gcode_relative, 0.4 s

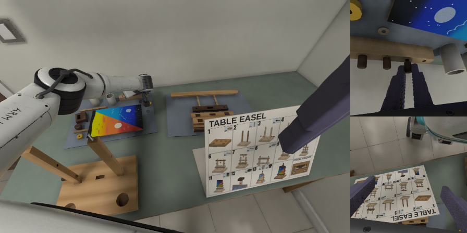R 253 -171 1222, 0 0 -100, 0 100 0, 128. L 712 374 843, 47 61 -64, -79 61 0, 13. Base. Head 10 50. Camera 146 13 1364, 63 11 -77, 17 -99 0

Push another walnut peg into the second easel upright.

T2 G91 G1 X-11.9 Y-7.7 Z51.2 A0.9 B3.2 C-2.6 S0.0
